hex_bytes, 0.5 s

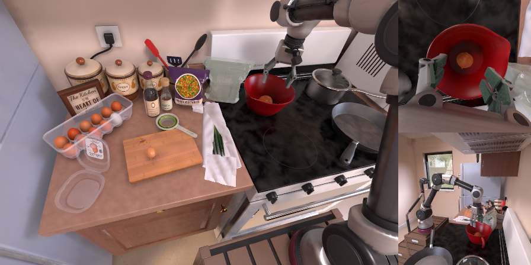R 344 429 665, 0 100 1, -97 0 26, 81. Camera 584, 6 76 65, 100 -7 0

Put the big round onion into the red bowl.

A8469B52480080080045D
